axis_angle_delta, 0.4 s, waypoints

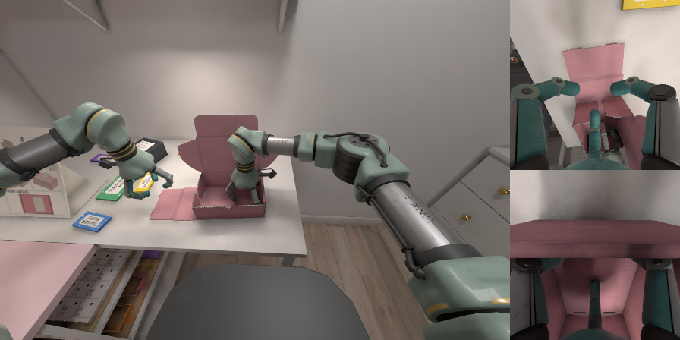R 513 55 17, -1 1 -100, -91 41 1, 72, tips 0 -44 146, 39 22 146, -38 22 146. L 471 339 106, 13 -10 -99, 87 49 6, 49, tips 0 32 134, 28 -16 133, -28 -16 133. Base. Camera 107 6 518, 75 3 -66, 5 -100 0

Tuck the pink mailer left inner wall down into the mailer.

right position: 0.0 -0.1 -0.9; rotation: -0.83 -0.47 -0.30 0.6; gripper: 7.5; index: 0.0 0.2 0.1; middle: -0.4 0.1 0.1
left position: -1.0 4.2 -6.8; rotation: -0.28 0.92 -0.27 7.2; gripper: 4.9; thumb: 0.0 0.0 0.0; index: 0.0 0.0 0.0; middle: 0.0 0.0 0.0
